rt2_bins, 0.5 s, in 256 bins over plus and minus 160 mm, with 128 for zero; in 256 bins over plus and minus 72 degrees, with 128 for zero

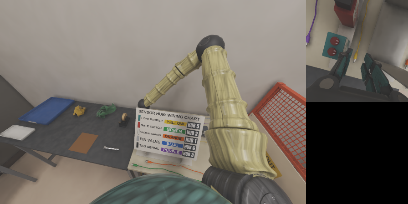R 613 -243 974, -10 -18 -98, -82 58 -3, 36. Base. Camera 127 -36 1680, 69 -32 -65, -42 -91 0

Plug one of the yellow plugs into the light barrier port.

0 124 120 81 127 126 128 185 128 128 128
